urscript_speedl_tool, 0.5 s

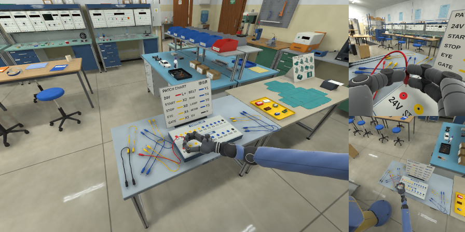R 57 643 576, -90 16 41, 41 0 91, 2, tips 0 -14 160, 15 9 160, -15 13 162. Base. Head -5 38. Camera 753, 0 62 78, 100 0 0

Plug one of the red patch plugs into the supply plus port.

speedl(in_tool([-0.002, 0.001, 0.002, 0.00, 0.00, 0.00]), a=5)
rq_move(255)
set_thumb([0.000, -0.002, 0.002])
set_index([0.000, 0.002, 0.002])
set_middle([0.000, 0.000, 0.000])
set_base([0.000, 0.000, 0.000])
set_head([0.00, 0.00])
